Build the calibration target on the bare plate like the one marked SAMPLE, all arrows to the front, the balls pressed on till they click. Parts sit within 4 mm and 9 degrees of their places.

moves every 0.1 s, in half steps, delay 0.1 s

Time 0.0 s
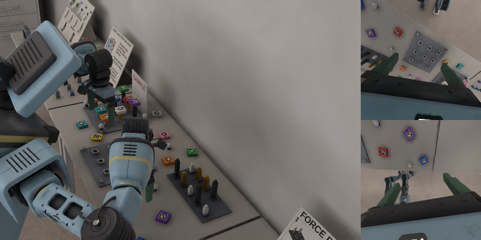C533 R483716484500600500570500428110e475681410 L444705566500600500430500572110e384672610

hold
B501502498
B505506494
B509513488
B514519482
B518524476
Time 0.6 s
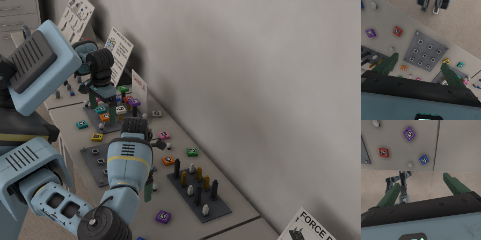C533 R482716485500600500568500426110e473681411 L445705568500600500432500573110e386672613

B521528472
B524531469
B525533468
B526533467
B525533467
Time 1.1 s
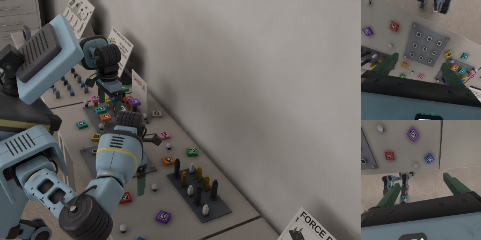C533 R477716492500600500559500419110e460682419 L450705579500600500441500581110e396672629

B524531469
B521528472
B518524476
B515520480
B511514486
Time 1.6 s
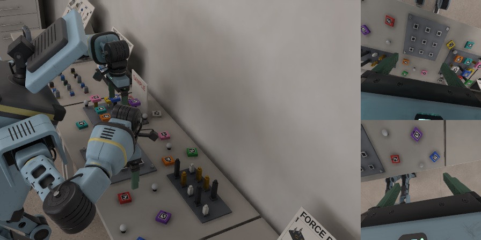C533 R474716499500600500550500413110e449681429 L457705588500600500450500586110e409672644

B506508492
hold
hold
hold
hold
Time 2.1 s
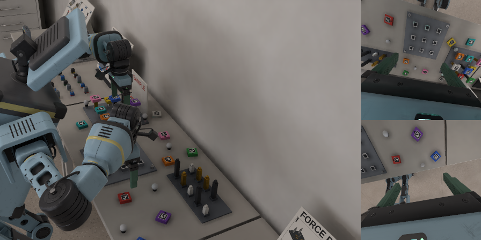C533 R473716500500600500548500412110e446681431 L458705590500600500452500587110e412672648

hold
hold
R500506500
R502516501500498500500
R503526502499496502500e510522503
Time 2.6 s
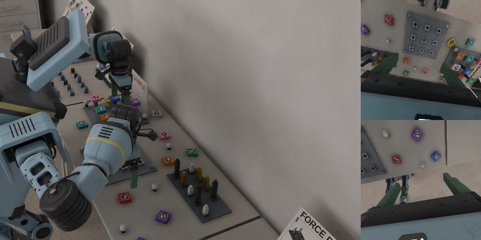C533 R473717500500600500548500412110e446682431 L458705590500600500452500587110e412672648

R504538505499496502500e515534504
R502548504500496500500e512544501
R500554503500496500500e510550497
R499558502500496500500
R496564499
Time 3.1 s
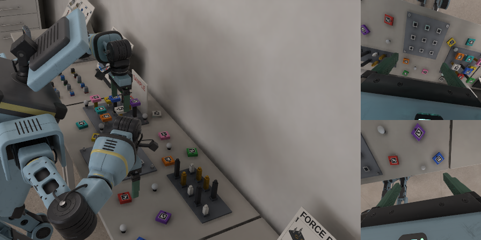C533 R474729501499600499552500414110e449692431 L458705590500600500452500587110e412672648

R491564498e493564492
R489560494503502500500e483558492
R487558490e476554489
R487552488500504500500e474548491
R487542488498506499500e476540492
